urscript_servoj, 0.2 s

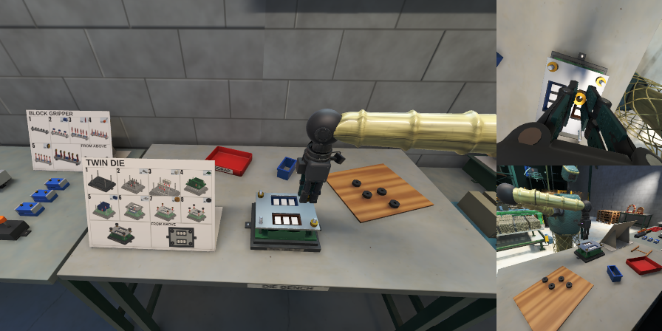R joints 115 53 69 124 -78 -81 -20, 598 -191 183, 0 1 -100, -100 4 0, 17. Torso joints 638. Base. Camera 136 -2 659, 79 -1 -62, -1 -100 0
servoj([2.0049, 0.9295, 1.2094, 2.1681, -1.3579, -1.4178, -0.3508])
rq_move(217)
set_torso([0.638])
set_base([0.000, 0.000, 0.0000])

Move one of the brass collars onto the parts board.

servoj([2.0094, 1.0163, 1.1883, 2.1352, -1.3810, -1.4479, -0.4636])
rq_move(230)
set_base([0.000, 0.000, -0.0005])
